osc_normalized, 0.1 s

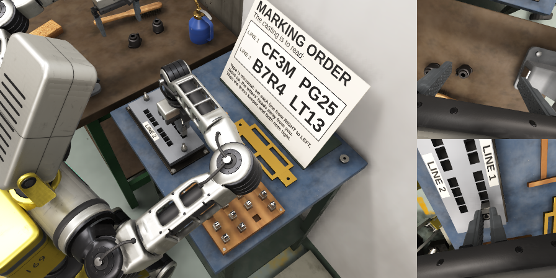R 418 -35 70, 0 0 -100, 97 -24 0, 12. L 518 323 164, 0 0 -100, -97 23 0, 110. Base. Camera 52 -487 912, 38 37 -85, 67 -74 -2

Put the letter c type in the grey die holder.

[0.001, 0.001, -0.014, 0.000, 0.000, 0.000, 1.00, 0.000, 0.000, 0.000, 0.000, 0.000, 0.000, -1.00, 0.000, 0.000, 0.000]
